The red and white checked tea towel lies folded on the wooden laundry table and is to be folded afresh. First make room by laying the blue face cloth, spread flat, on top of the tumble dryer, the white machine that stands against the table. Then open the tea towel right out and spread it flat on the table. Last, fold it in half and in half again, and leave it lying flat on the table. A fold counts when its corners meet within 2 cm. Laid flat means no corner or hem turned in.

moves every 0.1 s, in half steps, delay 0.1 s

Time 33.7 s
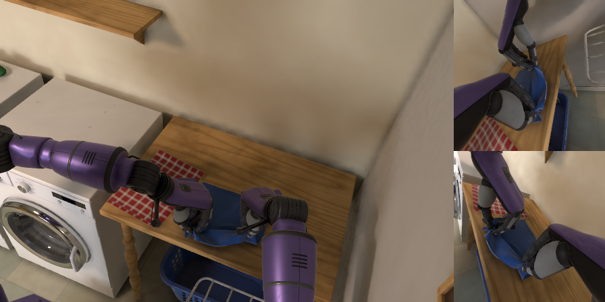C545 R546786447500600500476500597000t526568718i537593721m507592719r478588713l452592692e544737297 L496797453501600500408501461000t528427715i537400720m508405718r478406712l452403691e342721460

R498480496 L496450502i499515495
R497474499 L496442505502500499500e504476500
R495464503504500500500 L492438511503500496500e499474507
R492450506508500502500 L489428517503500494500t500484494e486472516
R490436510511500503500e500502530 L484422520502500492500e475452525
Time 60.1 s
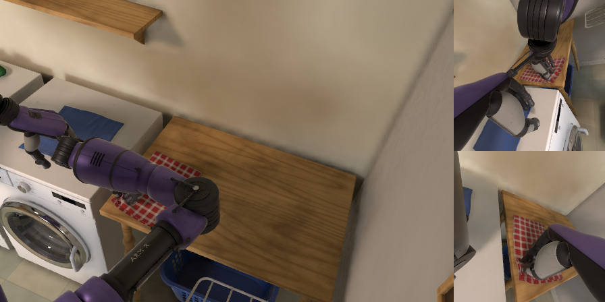C545 R427797490499600501586500550000t526566719i537592721m507590720r478588713l452594691e497704405 L368771499500600499409500459040t526451717i536385720m507385719r478384713l452380691e214699486

Rt502523492i498486495m501493496
Rt503530490i498482494m501492496
Rt503529490
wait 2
R504490498
R509476500
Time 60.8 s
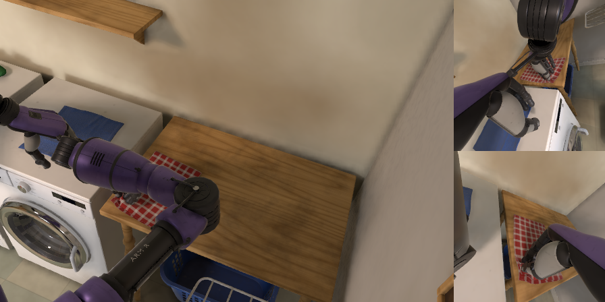C545 R427797489499600501586500550000t526569718i537591721m507590720r478588713l452591691e497704405 L368771499500600499409500459040t526451717i536385720m507385719r478384713l452380691e214699486

R517456502
R528440506e503452496
R545434512e512428484 Le514510506
R560436515e523446474
R571436519 Le514502504
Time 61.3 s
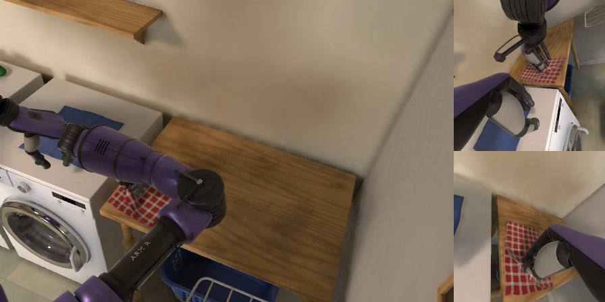C545 R436784492500600500587500550000t526569718i537591721m507590720r478588713l452591691e500693402 L368771499500600500409500460040t526451717i536385720m507385719r478384713l452380691e214700486

R574452515e530488471 L500498496
R557474513
R536472513
R515484499
hold
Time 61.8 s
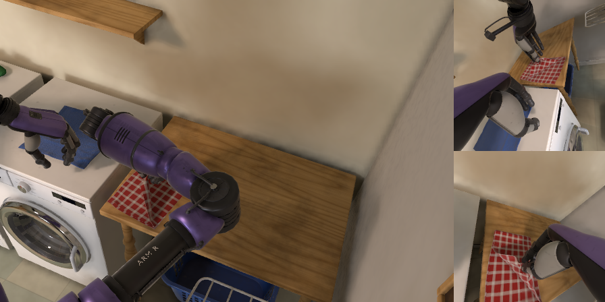C545 R451773496499600499587501550000t526569718i537591721m507590720r478588713l452591691e508686394 L368771499500600500409500460040t526451717i536385720m507385719r478384713l452380691e214699486

hold
hold
hold
hold
R499496498
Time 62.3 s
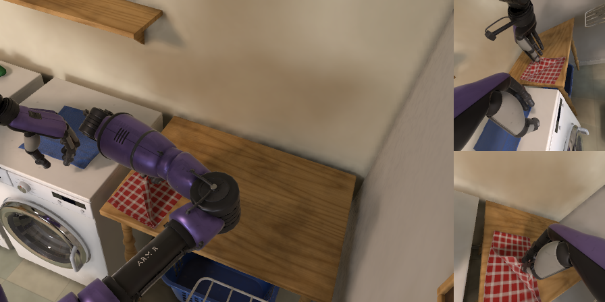C545 R451773496500600500587500550000t526569718i537591721m507590720r478588713l452591691e508686394 L368770499500600500409500460040t526451717i536385720m507385719r478384713l452380691e214699486

hold
hold
hold
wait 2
R531518511500494500500
R562540524500488500500
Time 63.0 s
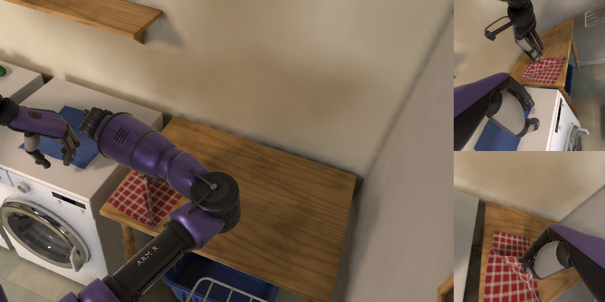C545 R451773496500600500587500550000t526569718i537591721m507590720r478588713l452591691e508686394 L368771499500600500409500460040t526451717i536385720m507385719r478384713l452380691e214699486

R577552529501486502500e533538473
R576550528504486503500e530538475
R572544525505486502500e531538472
R570540524506486499500t502527490l500501500
R545526512t502518493i499491496m500499498r500505500l500506500
